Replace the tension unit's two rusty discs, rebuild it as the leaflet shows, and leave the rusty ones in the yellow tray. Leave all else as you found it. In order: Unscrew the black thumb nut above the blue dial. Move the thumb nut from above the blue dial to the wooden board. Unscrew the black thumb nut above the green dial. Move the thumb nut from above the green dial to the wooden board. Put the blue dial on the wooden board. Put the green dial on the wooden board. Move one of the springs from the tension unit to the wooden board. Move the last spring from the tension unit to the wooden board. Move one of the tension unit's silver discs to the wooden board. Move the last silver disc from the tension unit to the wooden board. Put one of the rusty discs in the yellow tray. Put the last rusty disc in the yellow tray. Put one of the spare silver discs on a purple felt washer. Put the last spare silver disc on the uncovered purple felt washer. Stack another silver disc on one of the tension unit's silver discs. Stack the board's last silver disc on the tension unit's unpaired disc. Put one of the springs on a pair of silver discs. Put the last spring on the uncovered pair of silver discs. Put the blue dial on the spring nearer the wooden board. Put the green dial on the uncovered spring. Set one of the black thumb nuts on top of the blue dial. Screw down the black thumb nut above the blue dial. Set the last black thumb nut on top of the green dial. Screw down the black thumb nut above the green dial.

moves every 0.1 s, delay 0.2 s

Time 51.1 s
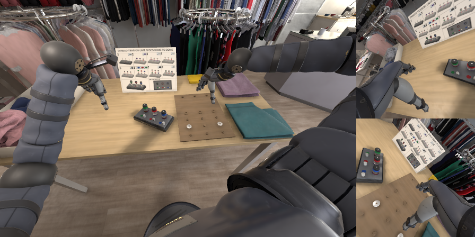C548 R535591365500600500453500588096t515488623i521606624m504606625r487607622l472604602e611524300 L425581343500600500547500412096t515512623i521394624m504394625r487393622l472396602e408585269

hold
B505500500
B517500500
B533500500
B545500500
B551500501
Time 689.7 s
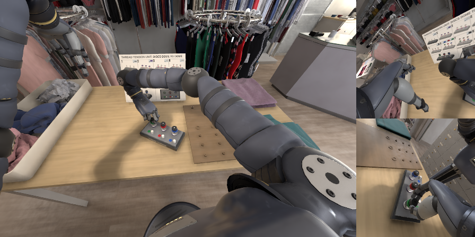C548 R468618349500600500575500434018t515530623i524563625m506563624r490541557l479541551e516556333 L425546343500600500547500412096t515512623i521394624m504394625r487393622l472396602e406554274

R500500500500535500500
R500500500500539501500e525502509
R501500499500541501500e534500510
R501500499500541500500e536501510
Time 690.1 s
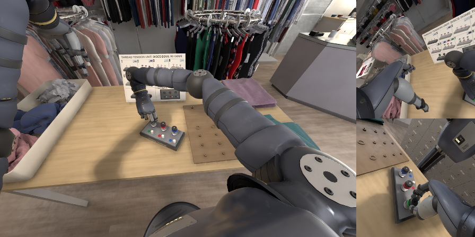C548 R468618349501600500539500408018t515531624i524563625m506563624r490543556l478542551e520559334 L425546343500600500547500412096t515512623i521394624m504394625r487393622l472396602e406554274

R501501500500541500500t502513496e540501508
R501500500500542501500e544500507
R501500500500542501500e546498504
R501500500500541501500e543497502
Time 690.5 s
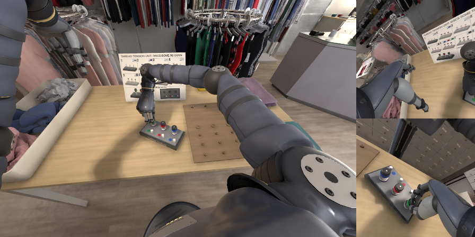C548 R468617349501600501477501403018t515531624i524563625m506563624r490543556l478542551e535557339 L425545343500600500547500412096t515512623i521394624m504394625r487393622l472396602e406553274

R500500500500541501500e541495500
R500500500500542501500e537491498
R500501500500542501500e534487496
R500501500500541501500e528483495
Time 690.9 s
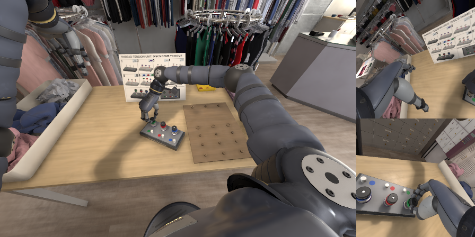C548 R468617349501600500424501434018t515531623i524564625m506563624r490543556l478542551e553556340 L425545343500600500547500412096t515512623i521394624m504394625r487393622l472396602e406553274

R500500500500538501500e519479495
R499501500500534500500e509471495
R500501500500531500500e498465495
R500501500500528500500e494468496
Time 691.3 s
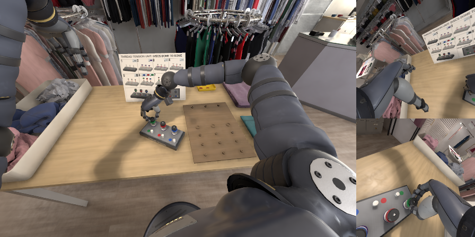C548 R468617350500600500401500489018t516531623i524564625m506563624r490543556l478542551e565548338 L425545343500600500547500412096t515512623i521394624m504394625r487393622l472396602e406553274

R500501500500527500500t502513496i498493498m499494497e497485498
R500501499499526500500e501503501
R500501499499530500500e504521503
R500501500500537500500e498526505
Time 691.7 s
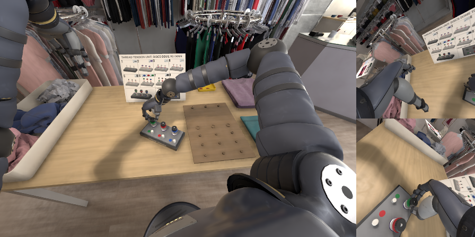C548 R468618349500600500405500530017t516531623i524564625m506563624r490543556l478542551e565538336 L425546344500600500547500412096t515512623i521394624m504394625r487393622l472396602e406553274

R500500501501541500500
R500501501500542499500
R500501501500542499500e469503504
R500501501500541500500e465500503
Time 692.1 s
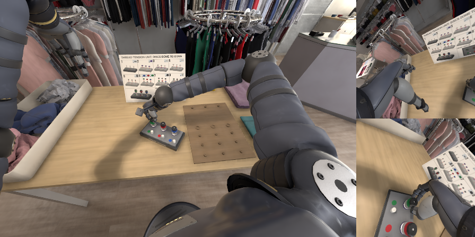C548 R468618349500600500435500576017t516531623i523564625m505563624r490543556l478542551e563546338 L425546343500600500547500412096t515512623i521394624m504394625r487393622l472396602e405554274

R501500501500541500500e464502502
R500501501500542499500e461504500
R500501500500542499500m501496499e461501498
R501500500500541499500e463500496
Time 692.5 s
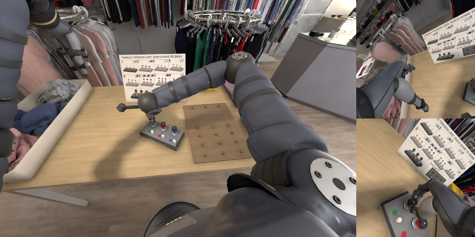C548 R468618349499600500492500600017t517531623i523564625m505562623r490543556l478542551e549547339 L425546343500600500547500412096t515512623i521394624m504394625r487393622l472396602e406554274

R501500501499539499500e468504496
R501500500499537499500e472505495
R501500500500530499500e476497494
R500500500500521500500e481492494
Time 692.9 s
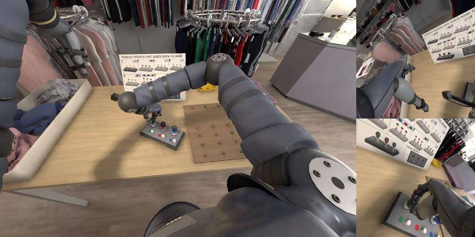C548 R468618349499600500550500586018t516530623i523564625m506562624r490543556l478542551e534548338 L425546343500600500547500412096t515512623i521394624m504394625r487393622l472396602e406554274

R500500501500512500500e490493496
R501500501499505500500
hold
hold
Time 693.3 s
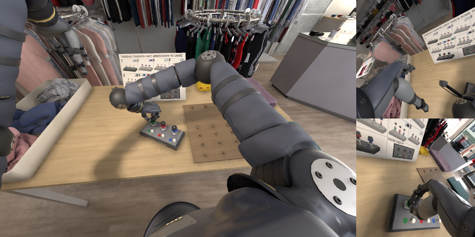C548 R468617349500600501572500569018t516530623i523564625m506562624r490543556l478542551e526545336 L425545344500600500547500412096t515512623i521394624m504394625r487393622l472396602e406553274

Rt500509498i499496499m500497499
Rt500502500i500499500m500499500
Rt500499500i500501500m500501500
R500500500t500498500i500503500m500503500
Rt500498500i500504500m500504500
Rt500496500i500505500m500506500r500499501l500500501
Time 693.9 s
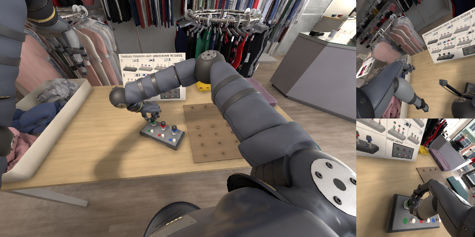C548 R468617349500600500573500569021t516528624i523564625m506563624r490543556l478542551e525545336 L425545343500600500547500412096t515512623i521394624m504394625r487393622l472396602e406553274

Rt500496500i500504500m500505501r500498503l500500503
Ri500503500m500504501r500497504l500499503
Rr500499506l501498505
Rt499499500r500499504l500499503
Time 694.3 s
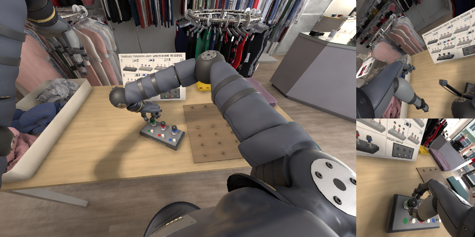C548 R468617349500600500572500569031t516524624i523570625m506569625r490541558l478541553e525545335 L425545343500600500547500412096t515512623i521394624m504394625r487393622l472396602e406553274

Rm500501500l500500503
Rr500500502l500500502
R500500500500497500500r500500502
R501500500500490500500r500500502
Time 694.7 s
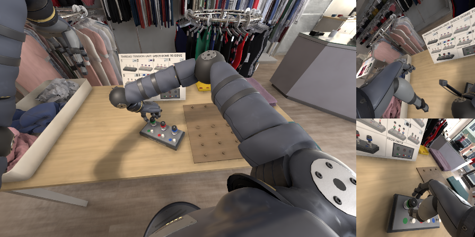C548 R468617349500600500572500569033t515523624i524571625m506571625r490540563l478540557e525545335 L425545343500600500547500412096t515512623i521394624m504394625r487393622l472396602e406553274

R501500500500480500500r500500502l500500501
R501500500500468500500e520490504
R500499500500460500500l501499501e528487504
R500499500500454501500e536489504
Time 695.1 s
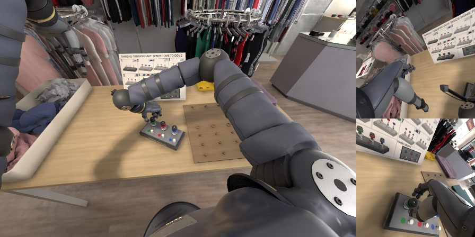C548 R468617349500600500555500584033t515523624i523571625m506571625r490540566l478540559e528544336 L425545343500600500547500412096t515512623i521394624m504394625r487393622l472396602e406553274

R501500500500451501500e543493504
R501499500500450500500e545496502
R501500500500450500500e545498499
R500500499500449501500e543500497
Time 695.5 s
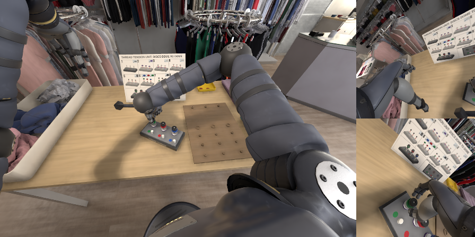C548 R468618349500600499487501599033t515523624i523571625m506571625r490540566l479539559e543540338 L425546343500600500547500412096t515512623i521394624m504394625r487393622l472396602e406554274

R500499499500452501500e536498496
R500499500500460501500e521492495
R500499501499467501500e511489496
R500499501499470500500e506492497
